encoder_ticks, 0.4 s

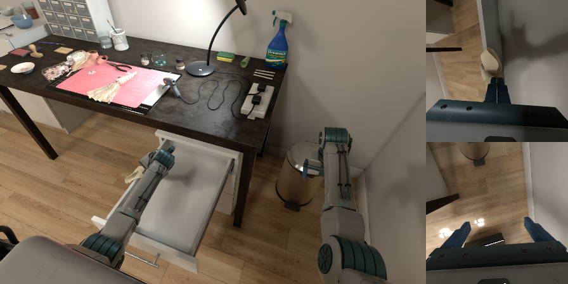R joints 42 -9 52 -16 -96 13, 713 -168 670, -1 -16 -99, -14 -98 16, 110. L joints 16 15 69 -21 -75 -13, 582 506 565, 14 58 -80, -19 -78 -59, 2. Torso joints 660. Head 21 46. Camera 130 30 1371, 65 25 -72, 36 -93 0
2522,1943,2643,1866,961,2195,110,2225,2219,2833,1807,1195,1905,2,660,2287,2572

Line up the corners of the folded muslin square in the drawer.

2522,1943,2643,1866,961,2195,110,2211,2164,2794,1702,1240,1965,1,660,2287,2572
